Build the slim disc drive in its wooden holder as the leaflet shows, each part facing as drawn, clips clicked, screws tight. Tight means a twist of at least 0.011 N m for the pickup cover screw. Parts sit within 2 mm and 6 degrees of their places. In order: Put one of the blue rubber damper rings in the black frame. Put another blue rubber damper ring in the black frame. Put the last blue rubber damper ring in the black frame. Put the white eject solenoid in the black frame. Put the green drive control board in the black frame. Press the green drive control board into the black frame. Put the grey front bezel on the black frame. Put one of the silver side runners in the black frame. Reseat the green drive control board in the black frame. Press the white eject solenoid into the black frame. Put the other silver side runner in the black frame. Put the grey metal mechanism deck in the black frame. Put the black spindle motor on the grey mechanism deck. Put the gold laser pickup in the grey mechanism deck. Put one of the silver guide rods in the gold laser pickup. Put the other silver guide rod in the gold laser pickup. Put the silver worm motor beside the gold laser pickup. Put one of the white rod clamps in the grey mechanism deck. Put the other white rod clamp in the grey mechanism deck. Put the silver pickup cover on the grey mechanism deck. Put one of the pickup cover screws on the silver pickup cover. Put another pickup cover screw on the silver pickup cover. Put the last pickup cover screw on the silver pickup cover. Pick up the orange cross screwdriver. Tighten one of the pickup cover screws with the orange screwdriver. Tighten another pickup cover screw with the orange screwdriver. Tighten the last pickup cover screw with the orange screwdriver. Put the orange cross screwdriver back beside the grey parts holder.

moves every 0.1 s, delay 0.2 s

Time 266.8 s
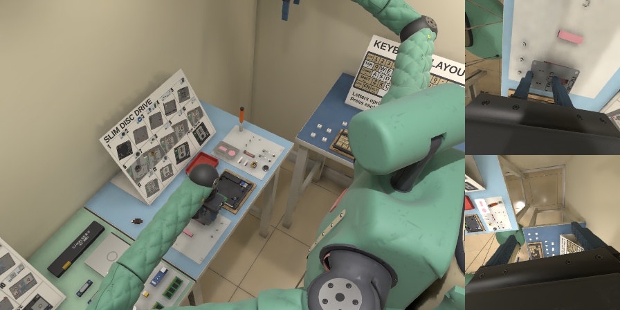C551 R551691577500600500543500590110e660690543 L480787421500600500414500550039e425729310

L520498523501501500500
L521499523
L521499522500501500500
L520499521500501500500
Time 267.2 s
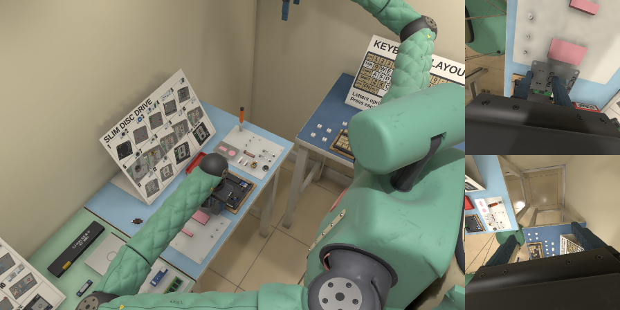C551 R551691577500600500543500590110e660690543 L488786431500600500414500551039e426731323

L520499522501502500500
L519499521
L516500517
L514502513
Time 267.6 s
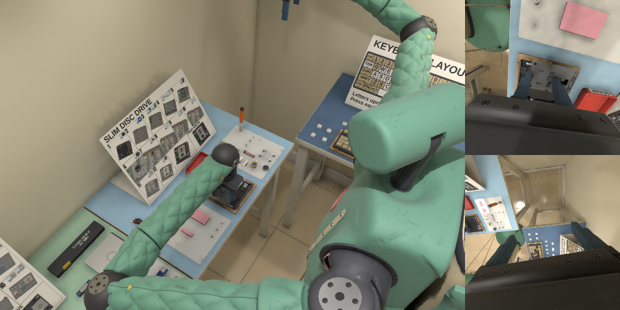C551 R551691577500600500543500590110e660690543 L496786441500600500415500553039e429733336

L509503509500501500500
L505504505
L503502501
L502501500
